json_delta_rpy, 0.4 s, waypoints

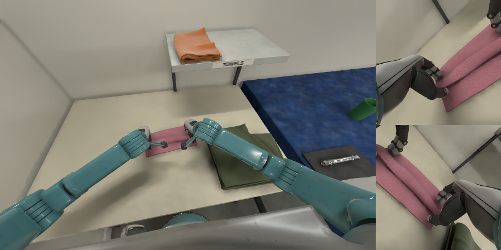R 486 -70 30, 7 1 -100, 98 21 7, 48, tips 15 16 124, 21 79 125, 4 79 125. L 478 125 30, 7 1 -100, -99 -16 -7, 38, tips 15 -22 124, 21 -74 125, 4 -75 125. Base. Head -8 52. Camera 138 -10 570, 61 -8 -79, -14 -99 0

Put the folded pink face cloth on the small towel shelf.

{"right": {"position": {"x": 0.5, "y": -0.2, "z": 1.0}, "rotation": {"roll": -0.3, "pitch": 1.6, "yaw": 0.0}, "grip": 0.54, "thumb": {"thumb_x": 0.1, "thumb_y": -2.3, "thumb_z": -0.1}, "index": {"index_x": 0.0, "index_y": 1.8, "index_z": -0.1}, "middle": {"middle_x": 0.0, "middle_y": 1.6, "middle_z": -0.1}}, "left": {"position": {"x": 0.5, "y": -0.3, "z": 1.4}, "rotation": {"roll": -0.5, "pitch": 1.4, "yaw": 0.0}, "grip": 0.54, "thumb": {"thumb_x": 0.4, "thumb_y": 8.9, "thumb_z": 0.2}, "index": {"index_x": 0.0, "index_y": -6.2, "index_z": 0.1}, "middle": {"middle_x": 0.0, "middle_y": -5.0, "middle_z": 0.2}}}
